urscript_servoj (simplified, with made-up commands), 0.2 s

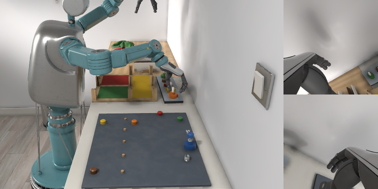R joints 126 75 -109 107 59 -74 69, 566 -450 124, 4 -3 -100, 85 -52 5, 36, tips 15 21 124, 21 72 125, 4 73 125. L joints 128 12 -55 73 66 -115 51, 562 81 413, 0 0 -100, -100 0 0, 96, tips 15 12 123, 21 -106 124, 4 -106 125. Torso joints 182. Base. Camera 103 -1614 652, 23 88 -41, 97 -25 0
right: servoj([2.1946, 1.3028, -1.8981, 1.8757, 1.0288, -1.2889, 1.2003])
right: rq_move(159)
right: set_thumb([0.015, 0.021, 0.124])
right: set_index([0.021, 0.072, 0.125])
right: set_middle([0.004, 0.073, 0.125])
left: servoj([2.2282, 0.2097, -0.9638, 1.2707, 1.1488, -2.0079, 0.8939])
left: rq_move(0)
left: set_thumb([0.015, 0.012, 0.123])
left: set_index([0.021, -0.106, 0.124])
left: set_middle([0.004, -0.106, 0.125])
set_torso([0.182])
set_base([0.000, 0.000, 0.0000])

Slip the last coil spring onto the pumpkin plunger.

right: servoj([2.1821, 1.3936, -1.8756, 1.8133, 1.0152, -1.2689, 1.1284])
right: set_thumb([0.016, 0.021, 0.124])
left: servoj([2.2288, 0.2091, -0.9642, 1.2693, 1.1486, -2.0079, 0.8931])
set_base([0.000, 0.000, -0.0001])
